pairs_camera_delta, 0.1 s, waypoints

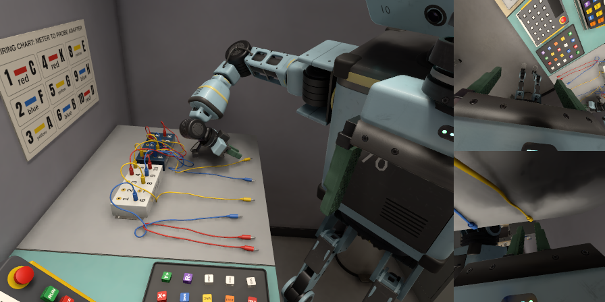R 37 9 1018, 72 40 56, -33 -52 79, 22. L 140 75 220, -8 84 53, -63 -45 63, 110. Base. Camera 587, 7 -85 -53

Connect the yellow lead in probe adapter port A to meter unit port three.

R: position x=+11 y=+2 z=+5 rotation rx=-0.1 ry=-0.5 rz=+0.3 | L: position x=-1 y=+0 z=+0 | base forward=+0 left=+0 turn_left=+0.0
